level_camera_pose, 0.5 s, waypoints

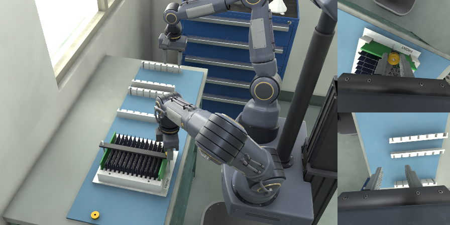R 20 878 1262, 0 100 0, -97 0 23, 50. L 7 932 797, 0 100 0, 11 0 -99, 25. Base. Camera 1058, 0 68 73, 100 0 0
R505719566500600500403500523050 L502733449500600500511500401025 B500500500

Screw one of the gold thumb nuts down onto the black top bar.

L502733449500600500430500429040
